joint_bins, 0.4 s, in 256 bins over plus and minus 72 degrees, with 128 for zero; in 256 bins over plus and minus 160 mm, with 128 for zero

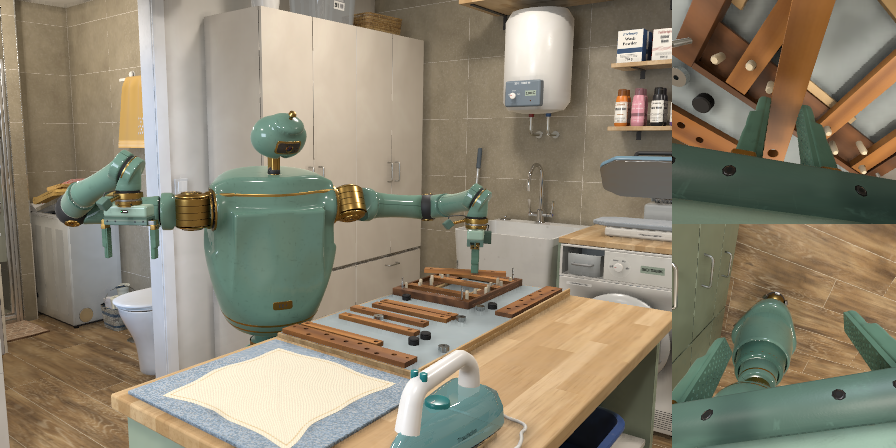R joints 99 102 -59 133 -126 146 -173, 267 -420 212, 0 0 -100, -50 -87 0, 110. L joints 127 105 -107 110 132 -126 -76, 322 550 103, 1 -1 -100, -80 60 -1, 27. Torso joints 289. Base. Camera 1829 -498 497, -92 37 -14, 37 93 0

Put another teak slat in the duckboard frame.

128 128 127 128 128 127 128 255 136 150 133 116 125 110 75 0 129 128 128 128
